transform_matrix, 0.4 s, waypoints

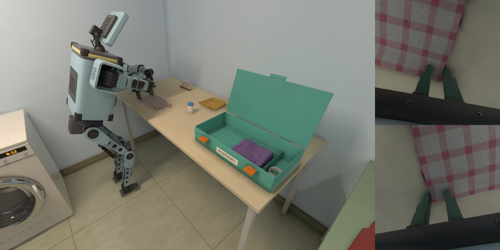R 364 134 815, 9 -11 -99, 5 -99 11, 26. L 498 141 815, -8 -12 -99, -6 99 -12, 22. Base. Camera -243 -1431 1547, 50 67 -55, 79 -61 -2
right matrix: 0.995 0.049 0.090 0.364 0.059 -0.992 -0.110 0.134 0.084 0.115 -0.990 0.815; gripper: 0.026
left matrix: -0.995 -0.063 -0.076 0.498 -0.053 0.991 -0.124 0.141 0.083 -0.119 -0.989 0.815; gripper: 0.022
base: 0.000 0.000 0.000

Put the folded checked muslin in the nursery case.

right matrix: 0.995 0.049 0.090 0.364 0.059 -0.991 -0.121 0.131 0.083 0.126 -0.989 0.812; gripper: 0.001
left matrix: -0.995 -0.063 -0.076 0.497 -0.053 0.990 -0.129 0.140 0.083 -0.124 -0.989 0.812; gripper: 0.000
base: 0.000 0.000 -0.001
